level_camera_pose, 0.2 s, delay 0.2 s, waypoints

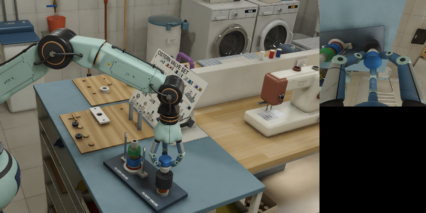R 67 744 1000, 1 100 0, 8 0 -100, 37, tips 0 -26 146, 22 14 147, -23 15 146. Base. Camera 902, 3 48 88, 100 -6 0
R517686500501600500508500400037t500500500i500500500m500500500 B500500500

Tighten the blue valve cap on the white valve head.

R517686500500600500493500400022t501516494i476488488m521488490
